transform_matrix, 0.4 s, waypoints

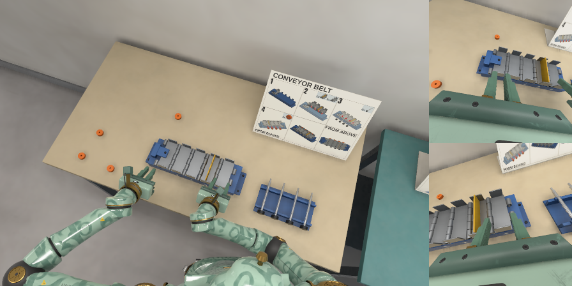R 448 31 104, 74 -31 -60, -39 -92 0, 43. L 481 293 177, 72 -26 -64, -34 -94 0, 15. Base. Camera 165 56 1219, 38 0 -93, -1 -100 0
right matrix: 0.555 -0.387 0.736 0.448 -0.229 -0.922 -0.312 0.031 0.800 0.004 -0.600 0.104; gripper: 0.043
left matrix: 0.598 -0.344 0.724 0.481 -0.220 -0.939 -0.264 0.293 0.771 -0.001 -0.637 0.177; gripper: 0.015
base: 0.000 0.000 0.000

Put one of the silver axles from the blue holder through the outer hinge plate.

right matrix: 0.579 -0.316 0.752 0.465 -0.186 -0.949 -0.256 -0.038 0.794 0.008 -0.608 0.133
left matrix: 0.599 -0.344 0.723 0.481 -0.221 -0.939 -0.264 0.292 0.770 -0.002 -0.638 0.177
